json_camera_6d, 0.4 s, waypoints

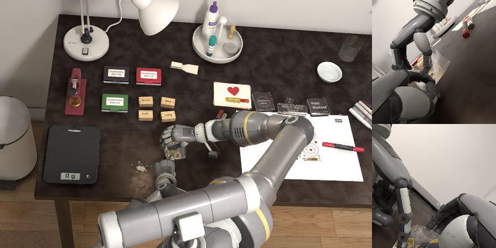R -64 78 1850, -62 46 63, -78 -32 -54, 17, tips 13 25 104, 18 54 105, 3 55 105, -10 55 102, -23 57 92. L -63 162 1841, -12 23 97, -3 97 -24, 0, tips 27 -65 80, 25 -92 102, 5 -33 54, -8 -32 50, -18 -32 46. Camera 2360, 12 -56 -82
{"right": {"position": [-0.064, 0.078, 1.850], "rotation": [0.040, 0.830, -0.557, -0.780, -0.322, -0.536], "gripper": 0.017, "thumb": [0.013, 0.025, 0.104], "index": [0.018, 0.054, 0.105], "middle": [0.003, 0.055, 0.105], "ring": [-0.010, 0.055, 0.102], "little": [-0.023, 0.057, 0.092]}, "left": {"position": [-0.063, 0.162, 1.841], "rotation": [0.993, 0.058, 0.108, -0.031, 0.971, -0.236], "gripper": 0.000, "thumb": [0.027, -0.065, 0.080], "index": [0.025, -0.092, 0.102], "middle": [0.005, -0.033, 0.054], "ring": [-0.008, -0.032, 0.050], "little": [-0.018, -0.032, 0.046]}}

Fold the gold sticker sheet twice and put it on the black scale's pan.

{"right": {"position": [-0.066, 0.075, 1.852], "rotation": [0.039, 0.832, -0.553, -0.805, -0.302, -0.511], "gripper": 0.025, "thumb": [0.012, 0.019, 0.104], "index": [0.018, 0.058, 0.105], "middle": [0.003, 0.058, 0.105], "ring": [-0.010, 0.059, 0.102], "little": [-0.023, 0.060, 0.092]}, "left": {"position": [-0.064, 0.164, 1.843], "rotation": [0.992, 0.059, 0.110, -0.031, 0.969, -0.245], "gripper": 0.000, "thumb": [0.027, -0.066, 0.079], "index": [0.024, -0.086, 0.104], "middle": [0.004, -0.033, 0.054], "ring": [-0.008, -0.032, 0.049], "little": [-0.019, -0.031, 0.046]}}
